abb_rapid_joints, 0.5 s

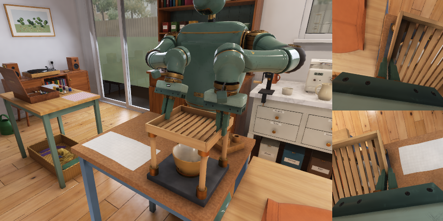R joints 78 -11 -70 55 79 -107 94, 574 87 1060, 37 0 -93, 1 -100 0, 6. L joints 84 38 -77 68 118 -114 68, 571 297 1058, 0 0 -100, 1 -100 0, 6. Torso joints 414. Base. Camera 1102 479 1334, -75 -55 -36, -59 81 -1
T_ROB_R: MoveAbsJ [78.3,-11.4,-70.4,54.6,79.2,-106.7,93.6], vmax, fine, tool0;
T_ROB_R: g_MoveTo 5.6;
T_ROB_L: MoveAbsJ [83.7,38.0,-76.7,68.3,117.8,-114.5,67.6], vmax, fine, tool0;
T_ROB_L: g_MoveTo 5.6;
Set_torso [413.7];
Set_base [0.0,0.0,0.0];

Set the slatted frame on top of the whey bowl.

T_ROB_R: MoveAbsJ [77.4,-11.1,-70.9,55.0,78.0,-105.4,93.4], vmax, fine, tool0;
T_ROB_R: g_MoveTo 0.0;
T_ROB_L: MoveAbsJ [82.9,37.6,-76.8,67.9,117.0,-113.8,67.0], vmax, fine, tool0;
T_ROB_L: g_MoveTo 0.2;
Set_base [0.1,0.1,0.0];
